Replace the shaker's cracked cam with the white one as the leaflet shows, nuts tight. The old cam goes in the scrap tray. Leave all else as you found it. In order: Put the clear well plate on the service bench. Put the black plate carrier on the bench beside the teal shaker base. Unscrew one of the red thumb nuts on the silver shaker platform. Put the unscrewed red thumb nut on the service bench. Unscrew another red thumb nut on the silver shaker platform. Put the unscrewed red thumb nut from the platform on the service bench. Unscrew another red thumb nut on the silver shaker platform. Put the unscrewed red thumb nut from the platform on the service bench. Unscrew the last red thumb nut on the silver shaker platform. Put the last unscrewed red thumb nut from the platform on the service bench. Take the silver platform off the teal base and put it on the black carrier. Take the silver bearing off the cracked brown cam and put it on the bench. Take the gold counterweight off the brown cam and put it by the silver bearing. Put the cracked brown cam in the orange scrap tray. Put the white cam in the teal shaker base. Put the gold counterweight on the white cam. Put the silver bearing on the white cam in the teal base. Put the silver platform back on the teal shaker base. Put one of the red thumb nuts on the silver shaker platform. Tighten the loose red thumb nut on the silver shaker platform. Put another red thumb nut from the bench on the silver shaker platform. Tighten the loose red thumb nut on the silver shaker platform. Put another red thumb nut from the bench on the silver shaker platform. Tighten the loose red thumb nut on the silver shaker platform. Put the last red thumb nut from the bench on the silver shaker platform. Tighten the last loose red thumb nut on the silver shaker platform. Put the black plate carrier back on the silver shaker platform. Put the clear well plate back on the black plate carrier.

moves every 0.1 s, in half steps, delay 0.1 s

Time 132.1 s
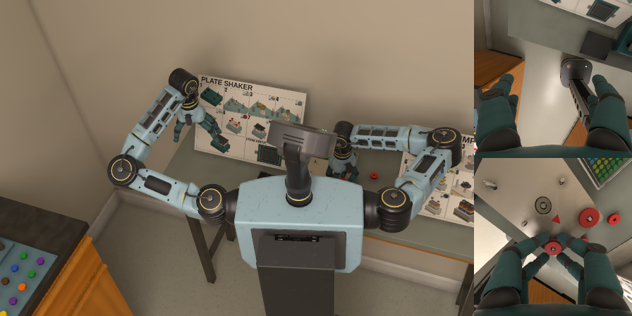C548 R542878555500600499596500528011t518487631i519514631m481514631r481486632e608811521 L427819564499600500599501488111t519566631i519434631m481434631r481566631e383800512

R501500497500644500500
R501500497500646500500
R502500499502646499500
R502500499502644499500
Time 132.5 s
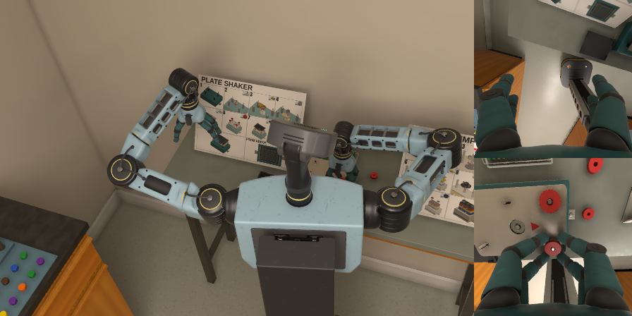C548 R541878555500600499578500438011t518487631i519514631m481514631r481486632e608812521 L427819564499600500599501488111t519566631i519434631m481434631r481566631e383799512

R503500496500644500500e498502501
R501498497500644500500
R501498497500644500500
R501498497500644500500
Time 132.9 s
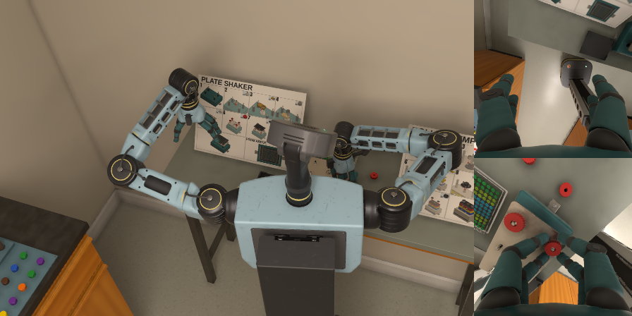C548 R541878555500600500516500401011t518487631i519514631m481514631r481486632e608813521 L427819564499600500599501488111t519566631i519434631m481434631r481566631e383800512

R501500497500644500500
R501500497500644500500
R501500497500644500500
R501498497500644500500e500504500
